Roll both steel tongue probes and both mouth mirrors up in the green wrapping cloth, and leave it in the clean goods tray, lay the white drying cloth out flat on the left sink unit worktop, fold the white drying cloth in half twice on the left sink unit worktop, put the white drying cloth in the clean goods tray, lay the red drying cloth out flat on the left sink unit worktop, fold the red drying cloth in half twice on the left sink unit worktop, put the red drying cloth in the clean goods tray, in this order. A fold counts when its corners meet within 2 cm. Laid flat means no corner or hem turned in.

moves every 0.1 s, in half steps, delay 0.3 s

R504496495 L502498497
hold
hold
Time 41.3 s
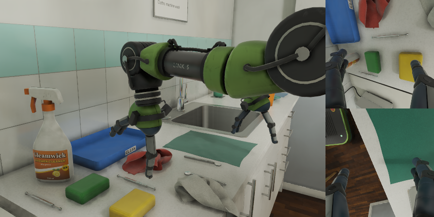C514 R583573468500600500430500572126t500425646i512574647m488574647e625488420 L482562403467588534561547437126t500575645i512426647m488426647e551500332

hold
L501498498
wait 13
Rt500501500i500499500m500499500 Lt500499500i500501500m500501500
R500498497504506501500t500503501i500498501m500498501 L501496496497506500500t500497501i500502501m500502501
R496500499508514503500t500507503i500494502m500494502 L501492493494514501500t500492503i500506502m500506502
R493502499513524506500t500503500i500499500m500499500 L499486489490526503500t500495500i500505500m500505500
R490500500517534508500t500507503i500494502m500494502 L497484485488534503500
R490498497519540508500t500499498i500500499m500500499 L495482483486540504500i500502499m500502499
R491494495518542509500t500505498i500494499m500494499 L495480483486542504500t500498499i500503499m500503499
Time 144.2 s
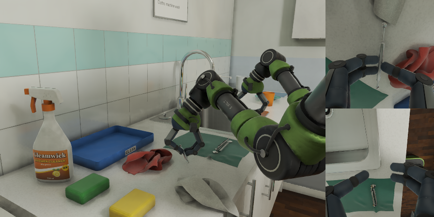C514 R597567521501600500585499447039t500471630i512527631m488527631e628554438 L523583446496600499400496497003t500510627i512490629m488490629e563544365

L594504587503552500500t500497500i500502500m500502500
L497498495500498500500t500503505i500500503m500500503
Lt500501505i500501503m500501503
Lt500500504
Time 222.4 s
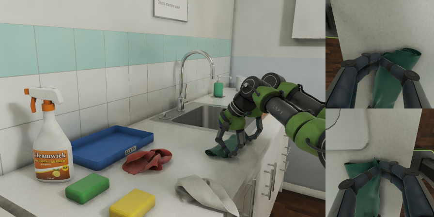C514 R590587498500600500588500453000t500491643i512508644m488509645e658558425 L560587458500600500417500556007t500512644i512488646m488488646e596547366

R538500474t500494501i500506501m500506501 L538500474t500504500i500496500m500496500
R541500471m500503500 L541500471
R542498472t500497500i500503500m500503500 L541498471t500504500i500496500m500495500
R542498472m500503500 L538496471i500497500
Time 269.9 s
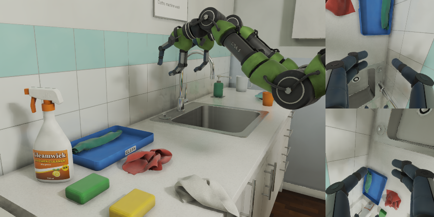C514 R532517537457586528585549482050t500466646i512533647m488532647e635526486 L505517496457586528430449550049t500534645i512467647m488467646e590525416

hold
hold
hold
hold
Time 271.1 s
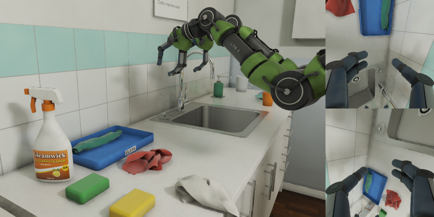C514 R532517537457586528585549482050t500466646i512533647m488532647e635526486 L505517496457586528430449550049t500534645i512467647m488467646e590525416

L507502501509496492500
L510504500513494490500
L512506501516492487500
L512506501521490483500
L513508503525488479500
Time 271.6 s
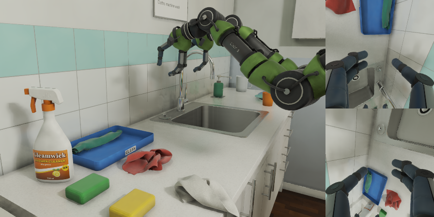C514 R531517537457586528586549482050t500466646i512533647m488532647e635526486 L506518497459586530428449547049t500534645i512467647m488467646e590525416

L515508504527488475500
L516506505531486474500
L517504508534484470500
L518502509539480467500
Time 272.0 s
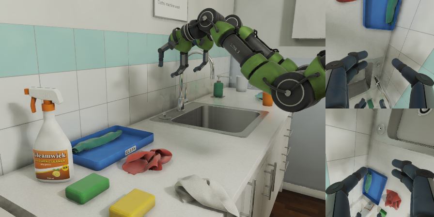C514 R531517537457586528585549482050t500466646i512533647m488532647e635526486 L507519498466586538420452537049t500534645i512467647m488467646e590526415

L518500509541478464500
L517498508545476462500
L514494508548474459500
L512490507550472456500
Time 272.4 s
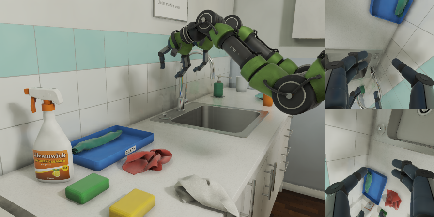C514 R531517537457586528585549482050t500466646i512533647m488532647e635526486 L510520499476582552410461520049t500534645i512467647m488467646e590527413

L509484505552470454500
L506482502556468452500
L502480501557466451500
L495476496559462447500
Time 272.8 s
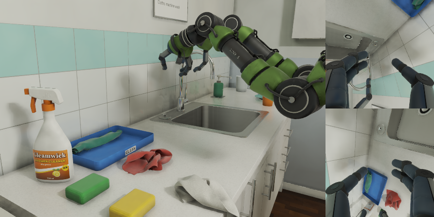C514 R531517537457586528585549482050t500466646i512533647m488532647e635526486 L512519501485570569402481498049t500534645i512467647m488467646e590529410

L491472493561460446500
L484470485562458444500
L478470480563456443500
L471470472564454441500
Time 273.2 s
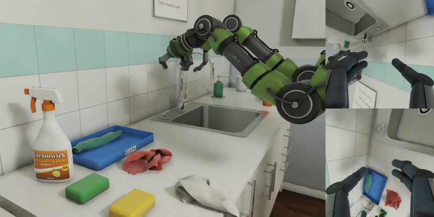C514 R531517537457586528585549482050t500466646i512533647m488532647e635526486 L512515502487549586404513477049t500534645i512467647m488467646e590532407

L464472464566452440500
L461476456567450438500
L457480445567446438500
L453486437567444438500
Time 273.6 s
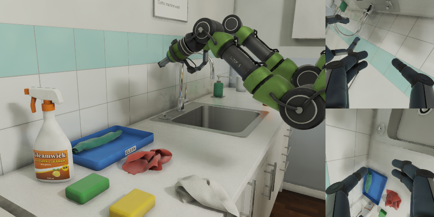C514 R531517537457586528585549482050t500466646i512533647m488532647e635526486 L508510499476523594422553467049t500534645i512467647m488467646e591534403

L452496429565444437500
L451504423565442437500
L453512414564440436500
L457522410564440436500
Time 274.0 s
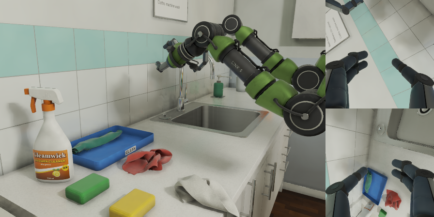C514 R531517537457586528586549482050t500466646i512533647m488532647e635526486 L500507491452501588456586474049t500534645i512467647m488467646e592537399

L462530403564438436500
L468540401562436437500
L475550399561436436500
L484556401558436436500
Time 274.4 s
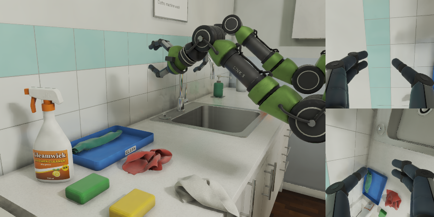C514 R531517537457586528586549482050t500466646i512533647m488532647e635526486 L491509477425496566496600500049t500534645i512467647m488467646e593539395

L494564401555436437500
L504568404554436438500
L515572410553436440500
L524574415551436438500
